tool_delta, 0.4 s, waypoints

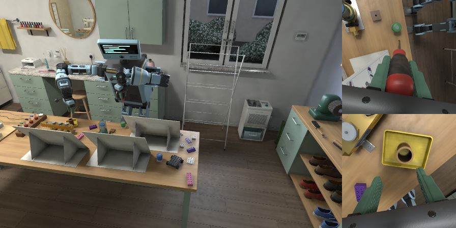R -825 917 1510, 0 100 -1, -74 1 67, 57. L -350 709 1429, -8 97 24, 55 -16 82, 29. Base. Camera 1057, 2 52 86, 100 -3 0

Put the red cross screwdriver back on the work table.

R467462449501503472497 L519485510489517478471
